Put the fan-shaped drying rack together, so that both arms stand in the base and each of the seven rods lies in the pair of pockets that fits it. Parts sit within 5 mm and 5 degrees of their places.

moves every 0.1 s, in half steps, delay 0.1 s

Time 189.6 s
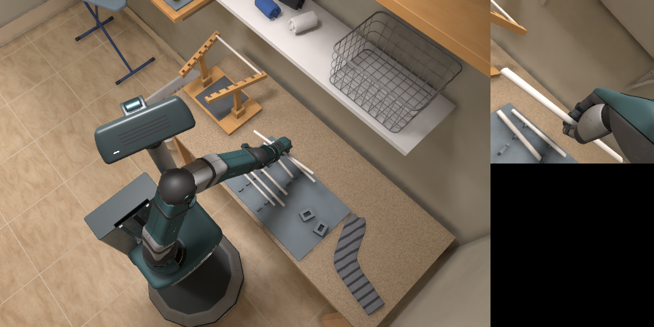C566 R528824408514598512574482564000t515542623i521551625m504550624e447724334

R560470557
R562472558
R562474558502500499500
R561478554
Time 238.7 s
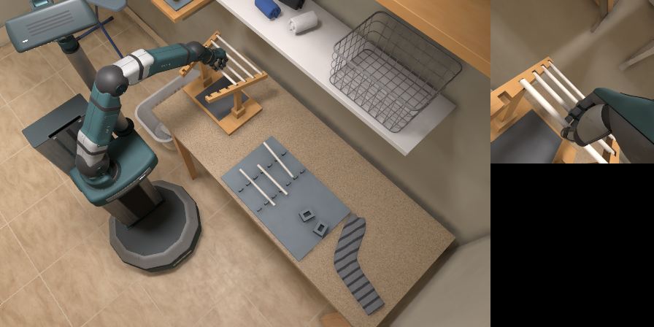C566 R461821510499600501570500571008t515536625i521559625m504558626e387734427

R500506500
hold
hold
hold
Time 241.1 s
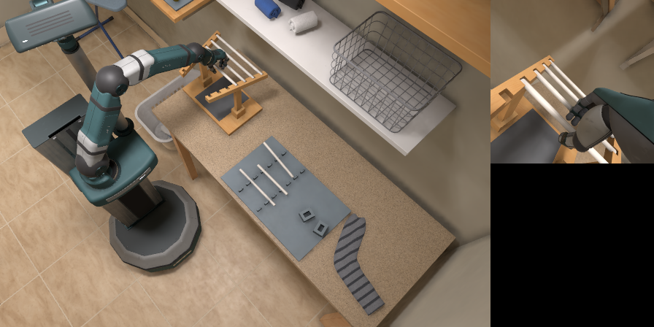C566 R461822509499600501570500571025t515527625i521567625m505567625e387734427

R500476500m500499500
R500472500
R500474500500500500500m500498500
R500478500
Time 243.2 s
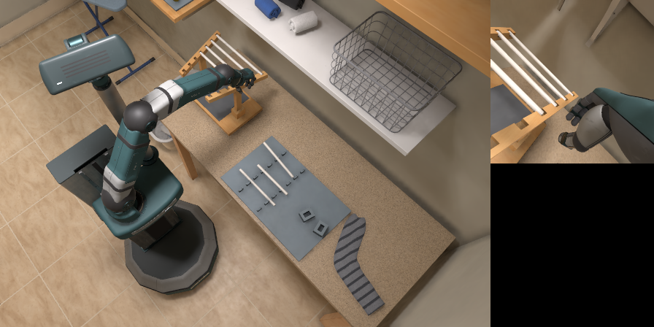C566 R492813474499600501570500571025t515527625i521567625m505567626e417732390

B567500500
B564500500
B559500500
B552500500
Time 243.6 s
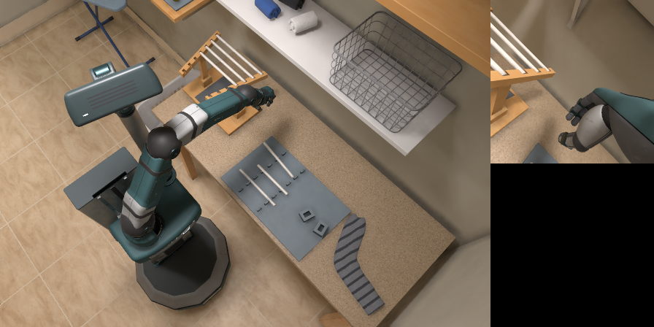C566 R511813452499600501571500571025t515527625i521567625m505567626e436732368

B544500500
B535500500
B525500500
B515500500
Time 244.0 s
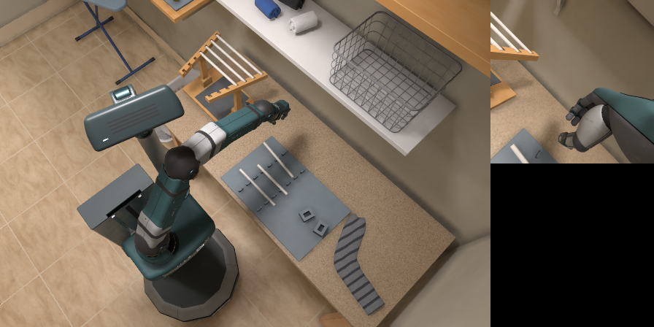C566 R523813437499600501570500571025t515527625i521567625m505567626e448732353

hold
hold
hold
hold
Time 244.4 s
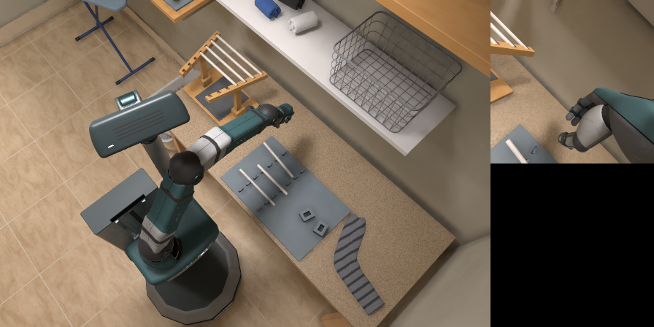C566 R526813434499600501570500571025t515527625i521567625m505567626e451732350

hold
hold
hold
R493510486
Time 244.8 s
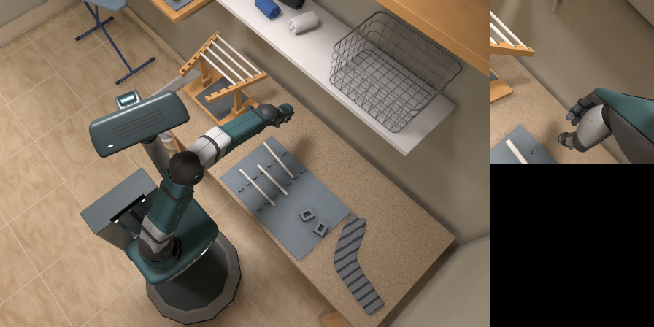C566 R526813434499600501570500571025t515527625i521567625m505567626e451732350

R485524471
R476540458500502500500
R472552447
R469562439499502498500
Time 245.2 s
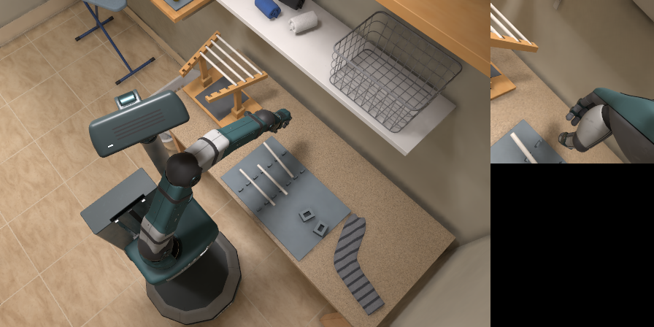C566 R523818429499600501571500570025t515527625i521567625m505567626e449730348

R465568436
R466572438498502501500
R468574442498502501500
R466576444498502501500
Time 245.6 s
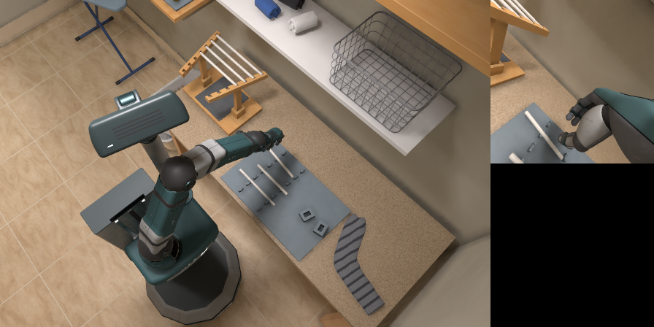C566 R516832417500600501572499569025t515527625i521567625m505567626e447727344

R467576446500504500500
R469578445500504500500
R469582445498504501500
R470584447498504501500
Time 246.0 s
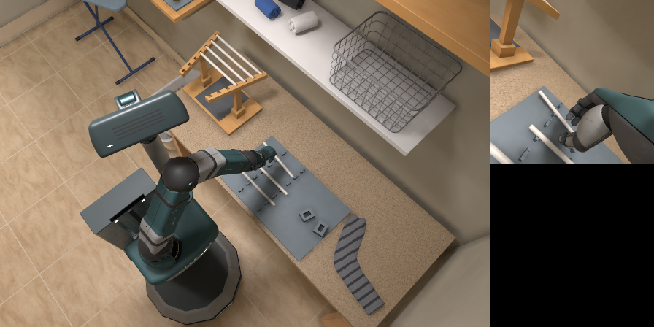C566 R509848405500600501574499568025t515527625i521567625m505567626e449728344

R471586451500504500500
R476578458500504500500
R483566466
R489546476500502500500
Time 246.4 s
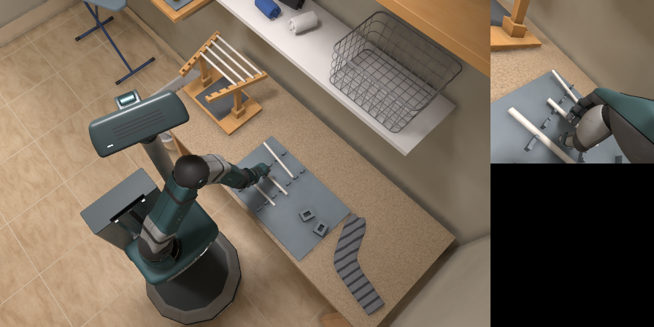C566 R503866395500600500575500566025t515527625i521567625m505567626e455734349

R493532486
R497526493
R501526497
R502522499
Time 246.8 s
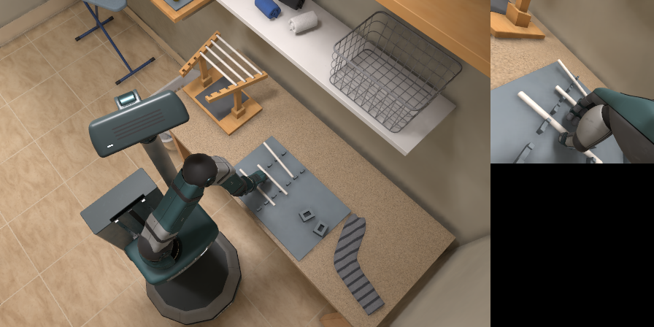C566 R501874392500600500576500565025t515527625i521567625m505567626e460738352

R502516499500500500500
R499512498
R499510498
hold
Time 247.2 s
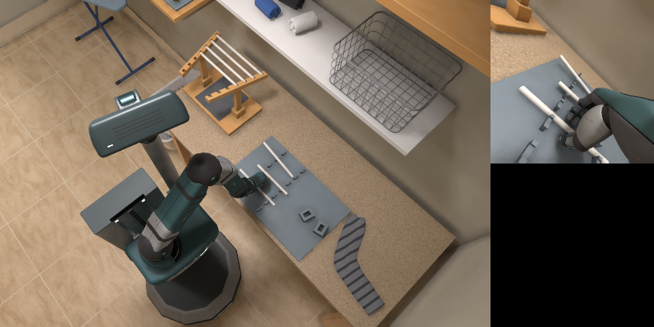C566 R501878392500600500576500565025t515527625i521567625m505567626e462741353

hold
hold
Rm499500499
hold
Rt500501500
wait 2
R501504502t500506500i500496501m500496501
R503506503
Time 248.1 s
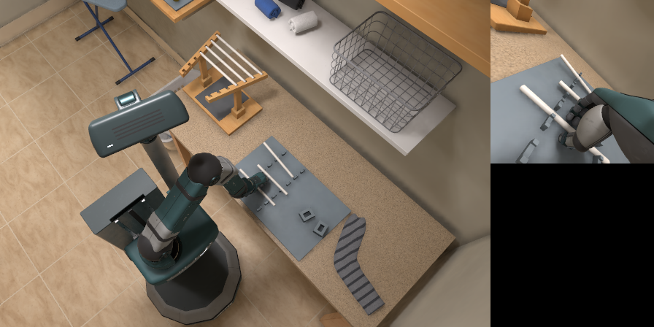C566 R501878392500600500576500565024t515527625i521567625m504566625e462741354

Ri500495500m500496500
Rt500507499i500493499m500494499
R500508500t500507499i500493499
Rt500507499i500494500m500495500
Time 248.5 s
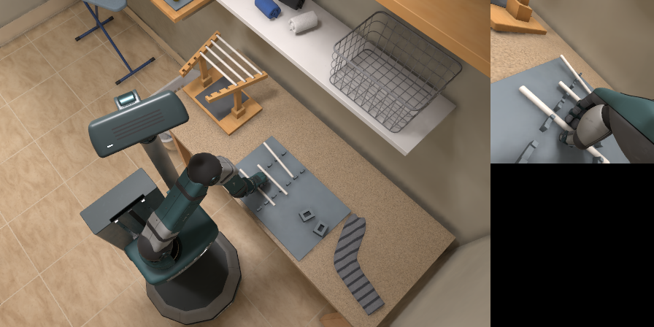C566 R501878392500600500576500565014t515530625i521559625m504559625e462741354

Rt501507499i500495500m500496500
Rt501508499i500501500m501501500
hold
Rt501507499
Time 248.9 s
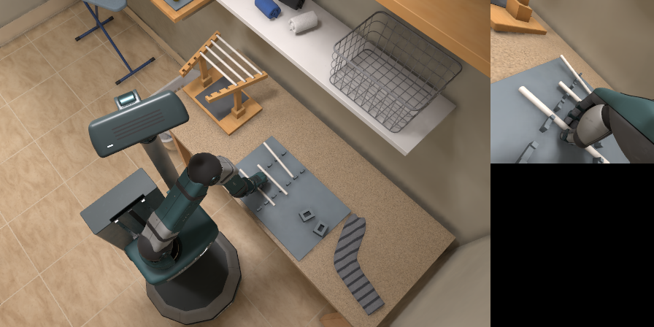C566 R501878392500600500576500565010t515533625i521558626m504558625e462741354

Rt500507499
hold
Rt500507499
Rt501506498i500497499
Rt501509497i500494498m500498499
R504506500t501511496
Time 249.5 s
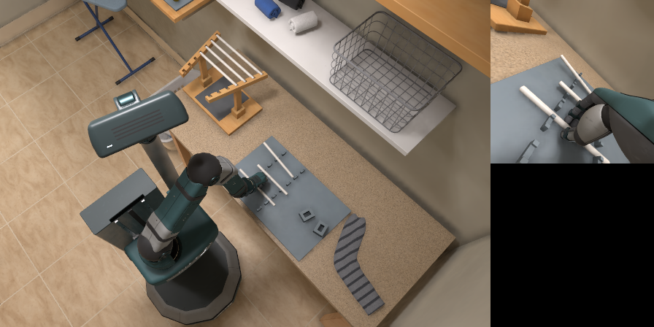C566 R501878392500600500576500565010t514535625i521559626m505560625e462741354

R504504500t501510497
R503502501
hold
hold
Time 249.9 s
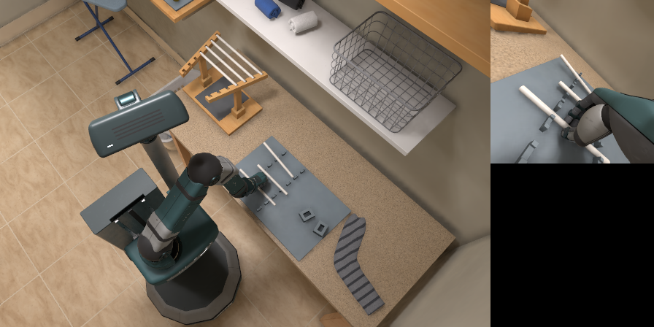C566 R502878392500600500576500565007t515536624i521558625m505559625e462741354

R502500499
hold
R500498500
R500496500
R500494500
R500490500
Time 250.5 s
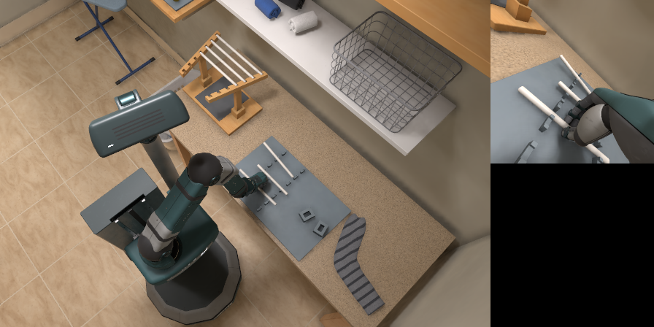C566 R502878392500600500576500565007t515537624i521558625m505560625e462741353

R498486501
R498484501
R500482500
R500482500t501506498m500497499
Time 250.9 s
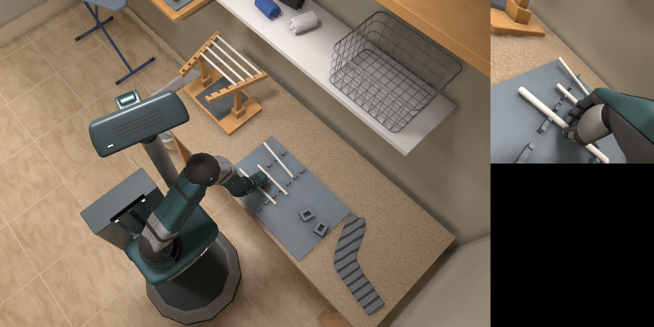C566 R502876392500600500576500565006t515538624i521558625m505560625e461739352

R500486500
R499492498t501504499m500499500
hold
R500500500t500499502i500499501m500498501
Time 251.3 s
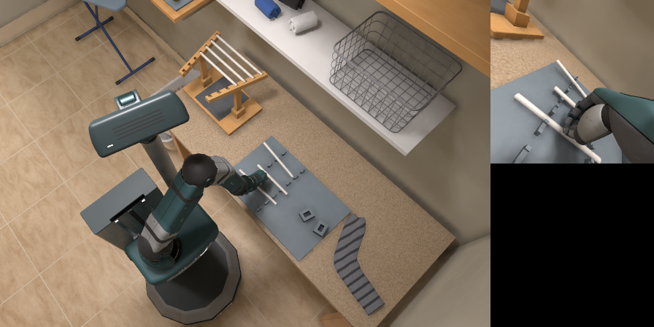C566 R502873392500600500576500565000t516543623i521555624m505557624e459737351

Rm500497501
Rt500500502i500498501
Rt500502500i500496500m500496500
Rt500501500i500499500m499500500
